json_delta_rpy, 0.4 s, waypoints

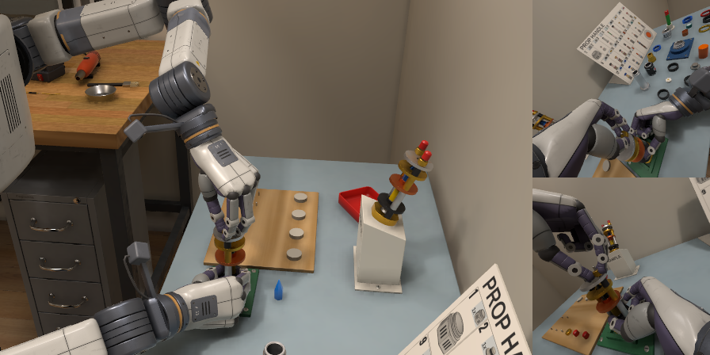R 539 -106 864, 5 93 -36, 99 -1 12, 7, tips 22 31 124, 17 63 125, 6 43 72, -10 40 64, -21 39 58. L 537 -117 964, 1 -1 -100, -81 59 -2, 5, tips 14 -37 124, 25 -57 125, 6 -57 125, -10 -42 57, -22 -41 51. Base. Camera 677 -840 1475, -9 86 -50, 99 11 1

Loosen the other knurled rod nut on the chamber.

{"right": {"position": {"x": -0.2, "y": -0.5, "z": -13.2}, "rotation": {"roll": -0.6, "pitch": 1.1, "yaw": 0.4}, "grip": 0.09, "thumb": {"thumb_x": -7.2, "thumb_y": -1.2, "thumb_z": 0.3}, "index": {"index_x": -2.0, "index_y": 0.5, "index_z": 0.2}, "middle": {"middle_x": 0.9, "middle_y": 0.1, "middle_z": -1.3}, "ring": {"ring_x": -0.1, "ring_y": 0.2, "ring_z": -0.2}, "little": {"little_x": 0.1, "little_y": 0.4, "little_z": -0.5}}, "left": {"position": {"x": 3.1, "y": -3.1, "z": -0.9}, "rotation": {"roll": 0.1, "pitch": -0.3, "yaw": 46.8}, "grip": 0.00, "thumb": {"thumb_x": 2.0, "thumb_y": -13.0, "thumb_z": -4.0}, "index": {"index_x": -2.0, "index_y": 6.0, "index_z": -2.0}, "middle": {"middle_x": 0.0, "middle_y": 5.9, "middle_z": -1.9}, "ring": {"ring_x": -0.5, "ring_y": 0.5, "ring_z": 0.3}, "little": {"little_x": 0.8, "little_y": 0.9, "little_z": 1.0}}, "base": {"forward": -0.4, "left": 0.0, "turn_left": 0.0}}
